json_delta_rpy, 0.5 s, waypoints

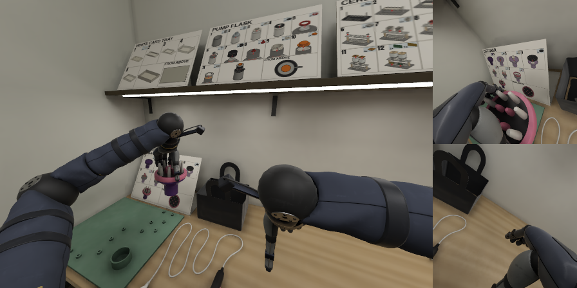R 435 76 235, 0 0 -100, 100 0 0, 96, tips 15 -12 123, 21 106 124, 4 106 125, -13 107 122, -28 104 102. L 482 465 300, 3 1 -100, -45 -89 -3, 96, tips 15 18 120, 22 -109 123, 5 -109 124, -12 -106 121, -28 -101 104. Base. Head 32 14. Camera 130 49 542, 83 51 -25, 52 -85 0

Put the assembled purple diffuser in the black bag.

{"right": {"position": {"x": -0.5, "y": 0.1, "z": -0.2}, "rotation": {"roll": 0.1, "pitch": 0.0, "yaw": 0.0}}, "left": {"position": {"x": 66.5, "y": -30.0, "z": 10.6}, "rotation": {"roll": 0.0, "pitch": 0.0, "yaw": 9.7}, "thumb": {"thumb_x": -2.0, "thumb_y": -7.5, "thumb_z": 1.7}, "index": {"index_x": -1.3, "index_y": 9.1, "index_z": 2.8}, "middle": {"middle_x": 0.0, "middle_y": 5.1, "middle_z": 0.8}, "ring": {"ring_x": 0.5, "ring_y": 4.8, "ring_z": 1.0}, "little": {"little_x": 0.0, "little_y": -0.1, "little_z": 0.2}}, "base": {"forward": 0.2, "left": 0.0, "turn_left": 0.0}}
